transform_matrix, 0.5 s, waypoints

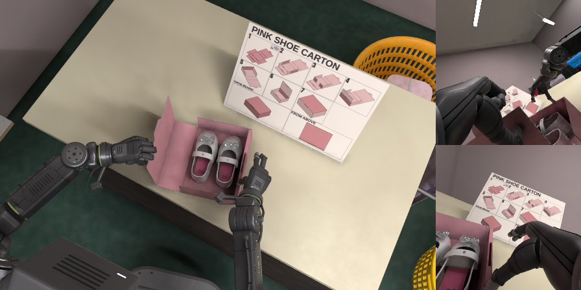R 506 -184 99, 45 23 -86, 86 -37 35, 81, tips 15 -10 102, 20 89 104, 5 90 106, -8 34 56, -18 33 50. L 455 66 189, 26 -70 -66, -23 62 -75, 18, tips 12 -6 94, 17 -35 54, 5 -37 62, -8 -34 56, -18 -33 50. Base. Camera 120 -180 1281, 35 8 -93, 22 -97 0
right matrix: 0.236 0.860 0.453 0.506 0.901 -0.368 0.230 -0.184 0.365 0.354 -0.861 0.099; gripper: 0.081; thumb: 0.015 -0.010 0.102; index: 0.020 0.089 0.104; middle: 0.005 0.090 0.106; ring: -0.008 0.034 0.056; little: -0.018 0.033 0.050
left matrix: -0.937 -0.231 0.260 0.455 -0.348 0.622 -0.702 0.066 0.000 -0.749 -0.663 0.189; gripper: 0.018; thumb: 0.012 -0.006 0.094; index: 0.017 -0.035 0.054; middle: 0.005 -0.037 0.062; ring: -0.008 -0.034 0.056; little: -0.018 -0.033 0.050
base: 0.000 0.000 0.000

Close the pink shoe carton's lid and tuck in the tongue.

right matrix: 0.231 0.857 0.460 0.506 0.904 -0.364 0.225 -0.185 0.361 0.364 -0.859 0.094; gripper: 0.080; thumb: 0.009 -0.014 0.100; index: 0.020 0.089 0.105; ring: -0.009 0.034 0.055; little: -0.018 0.033 0.049
left matrix: -0.937 -0.229 0.264 0.455 -0.349 0.611 -0.711 -0.023 0.001 -0.758 -0.652 0.166; gripper: 0.017; thumb: 0.013 -0.006 0.094; middle: 0.005 -0.037 0.063; little: -0.018 -0.033 0.051
